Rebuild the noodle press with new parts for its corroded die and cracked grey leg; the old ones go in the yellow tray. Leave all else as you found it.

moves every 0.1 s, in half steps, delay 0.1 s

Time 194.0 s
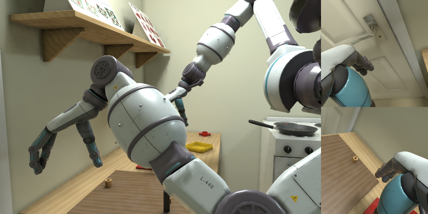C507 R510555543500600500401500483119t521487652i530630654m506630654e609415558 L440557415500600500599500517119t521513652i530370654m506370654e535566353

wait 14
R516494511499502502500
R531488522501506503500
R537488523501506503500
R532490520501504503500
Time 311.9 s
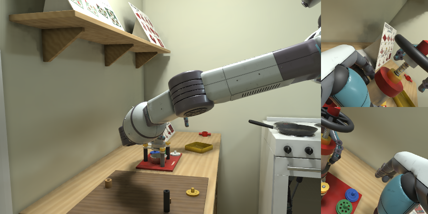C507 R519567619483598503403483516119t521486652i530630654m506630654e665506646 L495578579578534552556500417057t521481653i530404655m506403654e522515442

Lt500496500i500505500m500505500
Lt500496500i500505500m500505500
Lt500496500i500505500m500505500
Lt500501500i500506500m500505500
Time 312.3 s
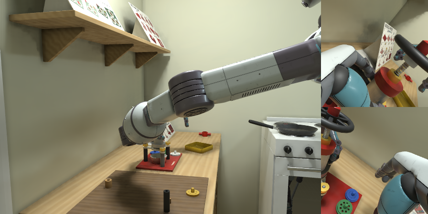C507 R519567619483598503403483516119t521486652i530630654m506630654e665506646 L495578579578534552556500417046t522477653i530411655m506410654e522515442

Lt500494499i500504499m500501499
Lt501480496i500512497m500505498
Lt503467492i500519495m500509497
Lt503465490i500522494m500510497
L501500497500492500500t503465490i500523493m500512497
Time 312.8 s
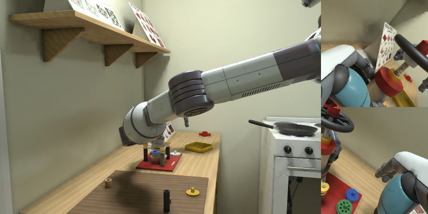C507 R520567619483598503403483516119t521486652i530630654m506630654e665506646 L495578579578534552556500417042t522474653i530412655m506411654e522516442

L501500497500482500500t503465490i499524493
L503500496500472500500
L504500495500466500500
L504500495500464500500
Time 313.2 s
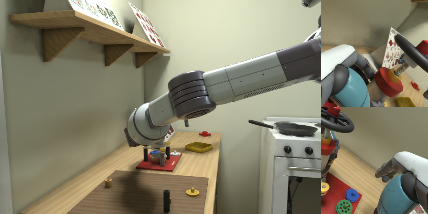C507 R519567619483598503403482515119t521486652i530630654m506630654e665506646 L495578579569534563567500426042t521475653i529413654m505412654e521516434

L507500496500462500500
L507500496500462500500
L508498498502464499500
L508498498502464499500
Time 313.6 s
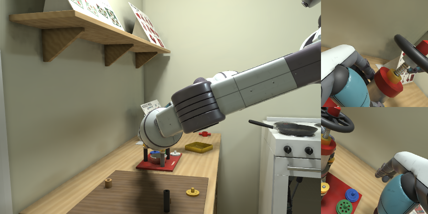C507 R519567619483598503403483515119t521486652i530630654m506630654e665506646 L496578578547535581587500450042t521475653i529413654m505412654e525526418

L511498499500462500500
L511498499501462502500
L511496499503464501500
L509496500503464501500e559598501
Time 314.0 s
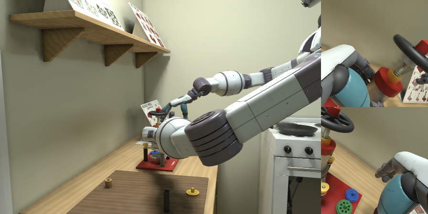C507 R519567619483598503403483516119t521486652i530630654m506630654e665506646 L496578578523536590597500475042t521474653i529413654m505412654e536545412

L510496502503462501500e558588513
L508496503503462501500
L508496503503462501500
L509496504503462501500
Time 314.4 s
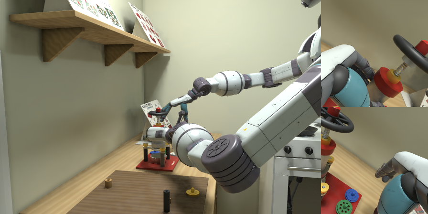C507 R519567619483598503403482516119t521486652i530630654m506630654e665506646 L496578578501536593600500498042t520475653i529413654m505412654e544558414

L509496504503462501500e550560546
L509496504503462501500e546550551
L509496504503462501500e545546558
L507496505501462502500e543542563
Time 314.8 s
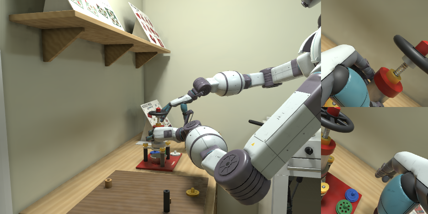C507 R519567619483598503403483516119t521486652i530630654m506630654e665506646 L497577578476535591597500526042t520475653i529413654m505412654e554570422

L507496505501462502500e542536569
L507494505501462502500e539530572
L508494507501462502500e539524577
L508494507501462502500e536520580
